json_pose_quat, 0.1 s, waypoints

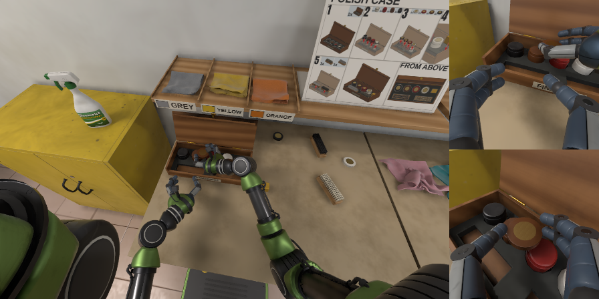R 548 173 888, 70 60 -39, 69 -70 16, 49, tips 0 -33 146, 12 31 147, -12 33 147. L 403 214 890, 92 21 -33, 22 -98 1, 56, tips 0 37 145, 12 -36 147, -12 -36 147. Base. Camera 104 11 1531, 59 9 -80, 14 -99 0
{"right": {"position": [0.548, 0.173, 0.888], "rotation": [0.146, -0.756, -0.355, -0.531], "gripper": 0.049, "thumb": [0.000, -0.033, 0.146], "index": [0.012, 0.031, 0.147], "middle": [-0.012, 0.033, 0.147]}, "left": {"position": [0.403, 0.214, 0.890], "rotation": [0.062, -0.809, -0.092, -0.577], "gripper": 0.056, "thumb": [0.000, 0.037, 0.145], "index": [0.012, -0.036, 0.147], "middle": [-0.012, -0.036, 0.147]}, "base": [0.000, 0.000, 0.000]}

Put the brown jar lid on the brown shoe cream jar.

{"right": {"position": [0.553, 0.203, 0.881], "rotation": [0.149, -0.754, -0.359, -0.530], "gripper": 0.046, "thumb": [0.000, -0.031, 0.145], "middle": [-0.012, 0.031, 0.147]}, "left": {"rotation": [0.064, -0.810, -0.096, -0.575], "index": [0.012, -0.035, 0.146], "middle": [-0.012, -0.037, 0.146]}}
